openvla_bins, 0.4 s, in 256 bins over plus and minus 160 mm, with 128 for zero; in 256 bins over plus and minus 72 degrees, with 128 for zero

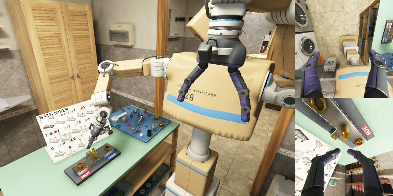R -327 264 915, -46 83 32, 8 40 -91, 18, tips 0 -17 146, 0 17 147. L 145 16 374, -2 92 40, -77 -27 58, 126, tips 0 75 146, 0 -74 147. Base. Camera 759, 1 -91 -40

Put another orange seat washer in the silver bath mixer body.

162 103 187 129 136 120 35 128 128 128 128 128 128 128 128 128 128 128 128 255 128 128 128 128 128 128 128 128 128
